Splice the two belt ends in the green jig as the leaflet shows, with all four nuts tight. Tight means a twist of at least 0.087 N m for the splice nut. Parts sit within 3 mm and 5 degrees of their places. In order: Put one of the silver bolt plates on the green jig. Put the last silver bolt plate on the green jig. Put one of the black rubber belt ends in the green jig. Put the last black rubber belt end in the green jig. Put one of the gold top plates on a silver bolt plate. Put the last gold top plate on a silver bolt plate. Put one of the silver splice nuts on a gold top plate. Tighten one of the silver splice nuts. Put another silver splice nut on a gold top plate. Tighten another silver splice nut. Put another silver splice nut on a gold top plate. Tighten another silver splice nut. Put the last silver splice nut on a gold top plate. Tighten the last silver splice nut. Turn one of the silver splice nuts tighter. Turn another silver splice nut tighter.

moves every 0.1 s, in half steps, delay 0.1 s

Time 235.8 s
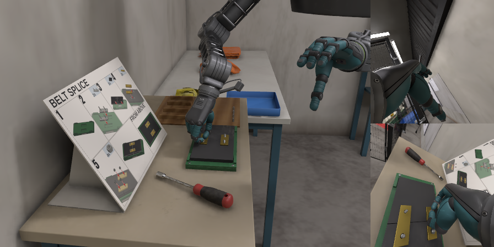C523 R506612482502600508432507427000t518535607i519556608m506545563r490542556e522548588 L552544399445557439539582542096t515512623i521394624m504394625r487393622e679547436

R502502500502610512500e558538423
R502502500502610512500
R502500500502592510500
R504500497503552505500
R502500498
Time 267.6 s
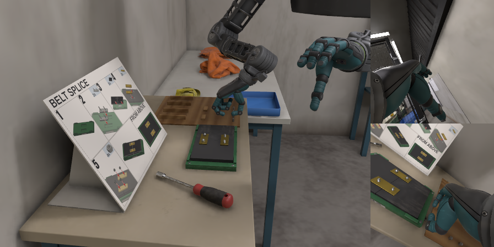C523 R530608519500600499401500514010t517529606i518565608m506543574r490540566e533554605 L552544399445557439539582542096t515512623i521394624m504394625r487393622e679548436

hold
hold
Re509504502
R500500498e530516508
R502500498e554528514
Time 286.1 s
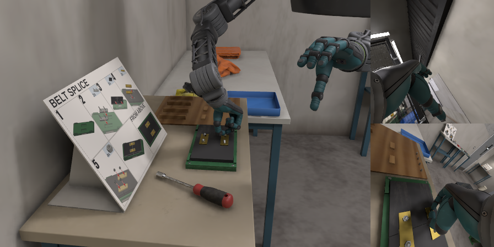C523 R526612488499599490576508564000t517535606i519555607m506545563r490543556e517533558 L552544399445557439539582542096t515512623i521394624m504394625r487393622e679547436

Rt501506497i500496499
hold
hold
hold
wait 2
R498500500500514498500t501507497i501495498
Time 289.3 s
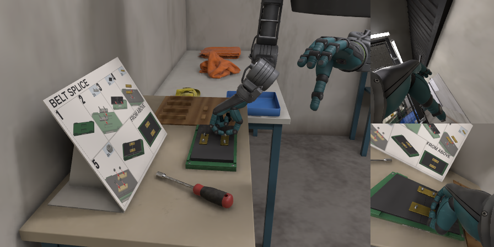C523 R524613491499600492405502532000t517535606i520555608m506545563r490543556e571569576 L552544399445557439539582542096t515512623i521394624m504394625r487393622e679547436

hold
Rt502508496i500493496
R499502496500492500500t501503499i500497499
R499500494500478502500t500499500i500501500
R498498492499444504500t500497501i500503500e464500552
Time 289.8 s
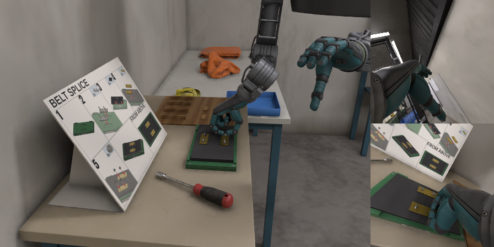C523 R524613491499600492405502530000t518535606i520555608m506545563r490543556e571569576 L552544399445557439539582542096t515512623i521394624m504394625r487393622e679547436

R498498492500410508500t500496500i500504500e438494588
R498498498502388510500t500499500i500505500m500500501r500500501e417484606
R498498500502382510500i499504500m500499505r500498505
R500498498500382510500i499502500m500500506r500499505e396454592
R501498496500382510500m500500506r500499505
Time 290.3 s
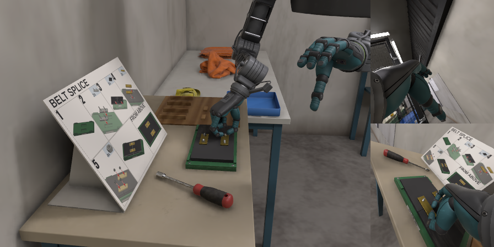C523 R523613490498600492409495460005t518533607i520561608m506544565r490542557e555566595 L552544399445557439539582542096t515512623i521394624m504394625r487393622e679548436

R502498498500382508500i499500500m500500506r500499505
R502498498500384508500r500499505e373412530
R498498500499396506500m500500503
R496498501501408506500
R500498498501416506500m500500501
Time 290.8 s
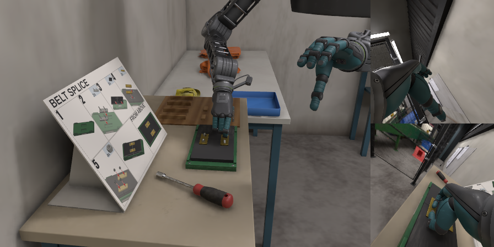C523 R524612488497600491491491401005t518533606i518561608m506544573r490541566e526548606 L552544399445557439539582542096t515512623i521394624m504394625r487393622e679547436

R500498498501420506500
R498500498501422504500
R498498498501424504500
R502498498499416506500
R504498497502406508500
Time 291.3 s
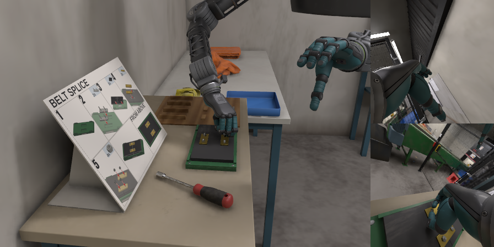C523 R524612488497599490556494417005t518533606i518561608m506543574r490541566e512534596 L552544399445557439539582542096t515512623i521394624m504394625r487393622e679548436

R502498498502396508500
R502498498502390508500
R502500500502384510500e501486392
R502502502502382512500
R500502500502382512500
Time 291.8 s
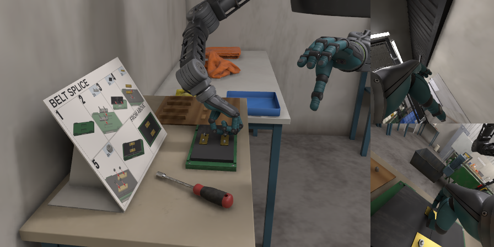C523 R525612488498599489600501495005t518533606i518561608m506543574r490541566e511533576 L552544399445557439539582542096t515512623i521394624m504394625r487393622e679548436

R500504502504382511500e518474398
R500502500504402511500
R498500500504444507500
hold
hold
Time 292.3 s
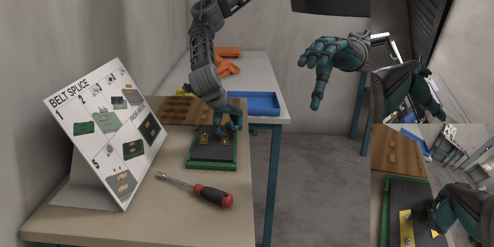C523 R525613488499599489576508565005t518533606i518561608m506543574r490541566e514528555 L552544399445557439539582542096t515512623i521394624m504394625r487393622e679547436

hold
R500500500500502500500t500504500i501495500
R498500502t500505500
R498500502500504500500t500504500i501494500
Rt500498500i500494500
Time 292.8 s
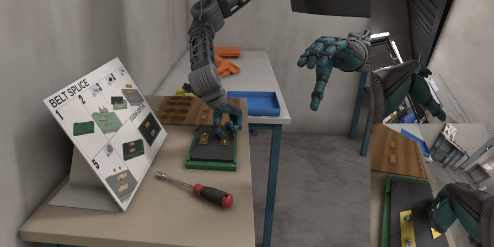C523 R525613488499599490576508564000t517536607i519557609m506544574r490541566e514528555 L552544399445557439539582542096t515512623i521394624m504394625r487393622e679547436

R500502502500504500500t500498499i500497498
R500502500500504500500t501502497i501496496m500500498r500500498
R498500498500510500500t501504497m500500497r500500497
R500500498500522498500t501506498i501494497m500500497
R500500500499558494500m500500497r500500497
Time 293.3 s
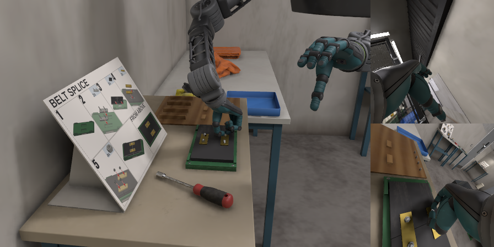C523 R525613488498599490580507559000t518535605i519556608m506544572r490541564e514528556 L552544399445557439539582542096t515512623i521394624m504394625r487393622e679547436

R500500498498592492500t501507498i501493497m500500497r500500497e484516573
R498500498498612490500i501492496m500500497
R498500498498618490500t501508497m500500497r500500497
R498500500498618488500i501491495m500500497e496518611
R498502498498616488500
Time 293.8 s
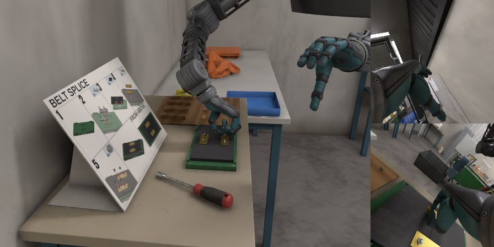C523 R524612488497600491598501480000t518536606i518556609m506544567r490541559e511533574 L552544399445557439539582542096t515512623i521394624m504394625r487393622e679547436

R498502498496608491500m500500497r500501498
R498502500496600493500
R500502500496594493500e518516570
R500500500496588491500t500507497i502491494m500501499r500501499e542542565
R502500498496584491500e567566558
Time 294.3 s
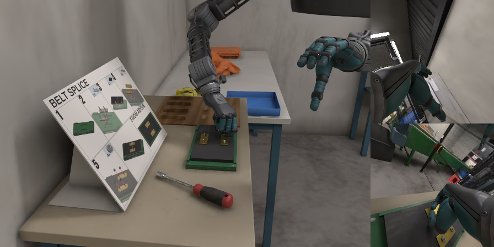C523 R523612488497600491553494415000t518536606i518556609m506544564r490542557e512535596 L552544399445557439539582542096t515512623i521394624m504394625r487393622e679547436

R502500498498584492500
R502500498499588494500e588574531
R502500498499592494500
R502500498496602493500
R500500498496612491500
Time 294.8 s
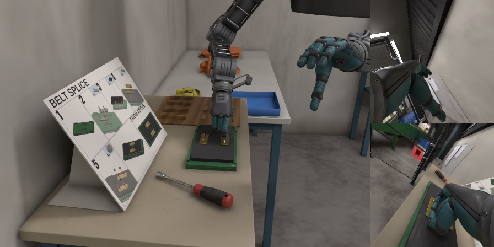C523 R523612489498600491472491404000t517535606i518556609m506545563r490543556e531552607 L552544399445557439539582542096t515512623i521394624m504394625r487393622e679548436

R500500498498618490500
R500500498498620490500
R502500500500620492500e600538408
R502502500500620492500e538516405
R500502500500618492500e518504394
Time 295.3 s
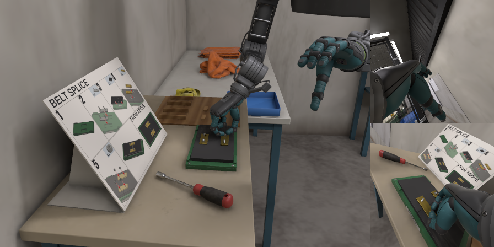C523 R523613490499600491404497474000t517535607i519555608m506545563r490543556e563568594 L552544399445557439539582542096t515512623i521394624m504394625r487393622e679547436

R502500500500608492500
R504500497501568494500
hold
R502500498502504500500
hold
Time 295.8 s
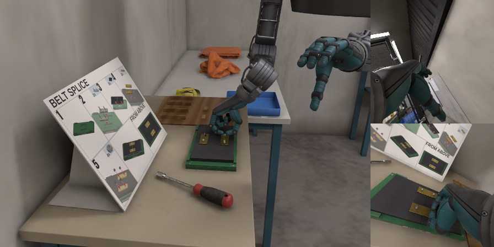C523 R524613491499600491406502533000t517535607i519555608m506545563r490543556e569569576 L552544399445557439539582542096t515512623i521394624m504394625r487393622e679547436

Ri501493496
R502500498500492500500t501504498i501496498
R502498498500480502500t500499500i500501500
R499498496501450504500t500497500i500502500e465500548
R499498496502416508500t500495502i500504500
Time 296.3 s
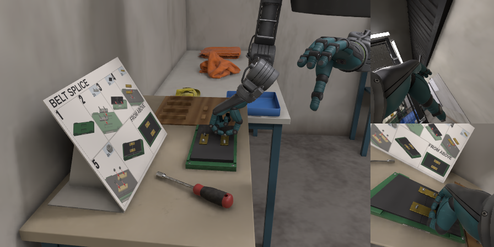C523 R524613490498600491403501525001t517535607i519556608m506545563r490543556e568569577 L552544399445557439539582542096t515512623i521394624m504394625r487393622e679547436

R498498500502392510500t500498500
R500498502502384510500i499504500m500499505r500499504e409468604
R500498498502382510500t500502499i499502500m500498507r500498506
R498500498502380510500m500499507r500498507
R500500498502382508500m500500506r500499505e383426556
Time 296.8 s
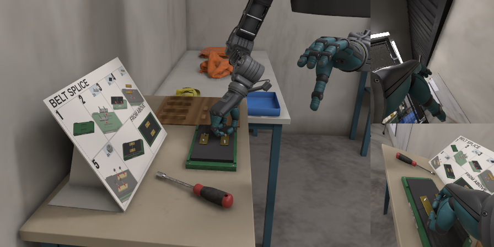C523 R523612489497600492422493437005t517532607i518561608m506543569r490541561e549563599 L552544399445557439539582542096t515512623i521394624m504394625r487393622e679547436

R502498500500384508500m500501503r500500504
R498498500499394506500m500500502r500500502
R498498500499408506500m500500502
R498498498501418506500
R500500498501422506500
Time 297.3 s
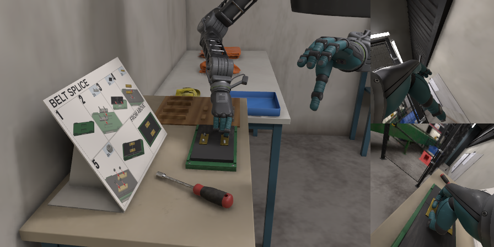C523 R524612489497600491495490401004t517533607i518561608m506543573r490540566e522544605 L552544399445557439539582542096t515512623i521394624m504394625r487393622e679548436

R496500501501424504500
R498498500501426504500
R500498498501422506500
R504500497501412506500
R502498498502402508500
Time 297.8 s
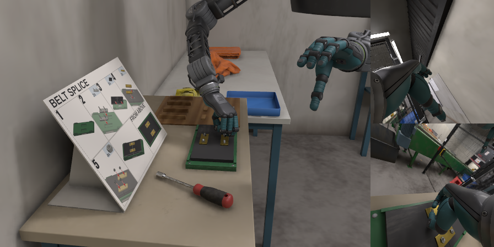C523 R524612488497599490564494423004t517533607i518561608m506543574r490540566e511533595 L552544399445557439539582542096t515512623i521394624m504394625r487393622e679548436

R502498498502392508500e495492405
R502500500502386510500
R502500500502382510500
R500502502504382511500e510480390
R500502502505382513500
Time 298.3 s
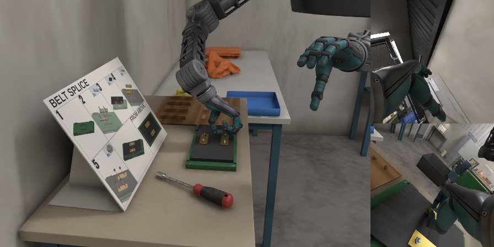C523 R525612488499599489600502507004t517533607i518561608m506543574r490540566e511531573 L552544399445557439539582542096t515512623i521394624m504394625r487393622e679547436

R498502502502390512500
R500502502504426507500
hold
hold
R498500500500500502500
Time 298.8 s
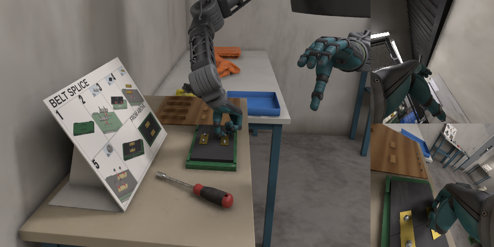C523 R525613488499599490576507565004t517533607i518561608m506543574r490540566e514528556 L552544399445557439539582542096t515512623i521394624m504394625r487393622e679548436

hold
Rt501505500i501495500
R500500500500502500500
Rt500504500i501495500
R500500500500504500500t500497500i500497500
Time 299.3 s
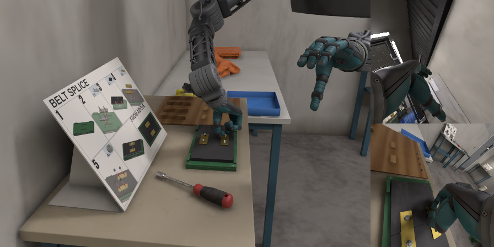C523 R525613488498599490576508564000t518536607i519558608m506543574r490540566e514528555 L552544399445557439539582542096t515512623i521394624m504394625r487393622e679548436

R500502500500504500500t500500498i500497498m500500499
R500502500500504500500t501503497i501494496m500500497r500500497
R500500500500506498500t501507496i502493495
R500500500500514498500m500500497r500500497
R500500500499538496500t500508497i501492496m500500497r500500497e491502524
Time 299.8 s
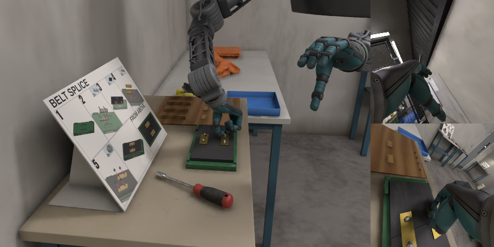C523 R525613488498599490578508562000t518535606i519556608m506543572r490540563e514528556 L552544399445557439539582542096t515512623i521394624m504394625r487393622e679548436

R498500500499576494500m500500497
R498500498498604490500m500500497r500500497
R498502498498616490500m500500497r500501497e486520601
R498502498498618490500
R498502498498618490500m500500497r500501498
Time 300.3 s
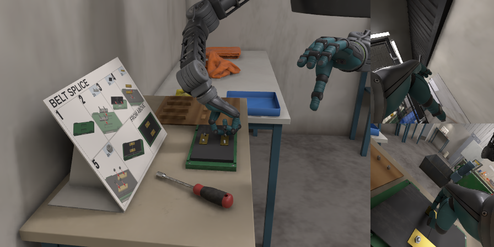C523 R525613488497600491600502490000t517536606i518556609m507543567r490541559e511531571 L552544399445557439539582542096t515512623i521394624m504394625r487393622e679547436

R498502498496612489500e502508600
R498502500496600491500i502491495m500501498r500501498
R498502500498590492500
R498502500498582492500e511506555
R498502500499576494500t501507497m500501499r500501499
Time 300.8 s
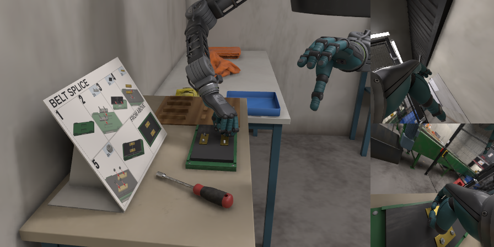C523 R524612488498600491555494417000t518536606i519556609m507544564r490542556e510532593 L552544399445557439539582542096t515512623i521394624m504394625r487393622e679547436

R500502500497572495500e529530543
R502502500497572495500
R502502500498576492500
R502502500498580492500
R500502500499590494500
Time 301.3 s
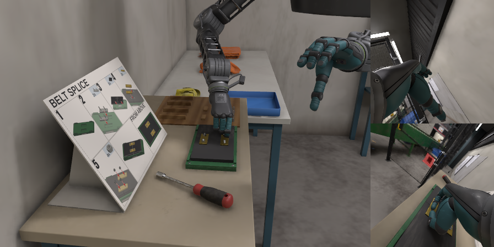C523 R523612489499600491494491401000t517536606i519556609m507545563r490543555e518541604 L552544399445557439539582542096t515512623i521394624m504394625r487393622e679547436

R500502500498604492500
R500502500498616492500
R500502502498620492500
R500502502500620492500e611566425
R500502502500618490500
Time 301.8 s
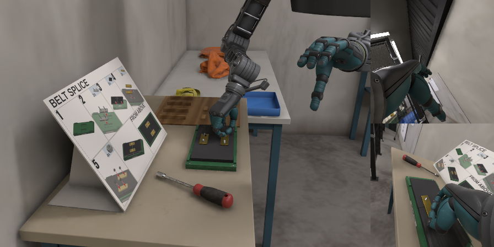C523 R523613490499600490416494446000t517535606i519556609m507545563r490543555e545561602 L552544399445557439539582542096t515512623i521394624m504394625r487393622e679547436

R500502502500618490500
R502502502500618490500e583518383
R504502501503590493500
R502502500504546497500
R502502500502514500500
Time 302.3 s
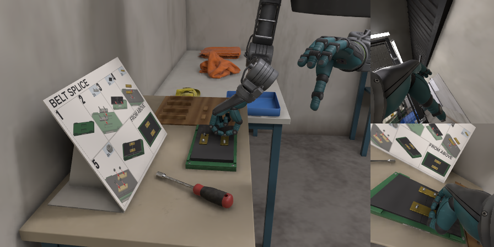C523 R524613491499600491404502528000t517535607i519555608m507545563r490543555e566569578 L552544399445557439539582542096t515512623i521394624m504394625r487393622e679547436

hold
hold
R502502500502496500500t501506497i500495497
R502500498500486500500t500502499i500498499
R500498498500470502500t500499500i500501500
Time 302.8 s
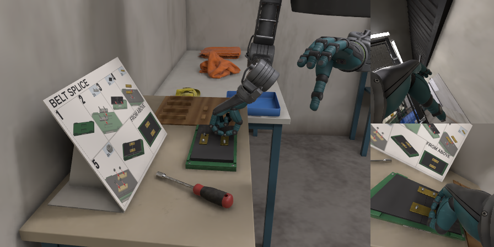C523 R524613490499600492405501532000t517535607i519555608m507545563r490543555e567568576 L552544399445557439539582542096t515512623i521394624m504394625r487393622e679547436

R500496498501434506500t500496501i500503500
R497496496502402510500t500495500i500504500e431488595
R498498500502386510500t500498500i500505500m500500501r500499501
R498498500500382510500t500501499m500499505r500498505e402458601
R502498498500382508500m500500506r500497506
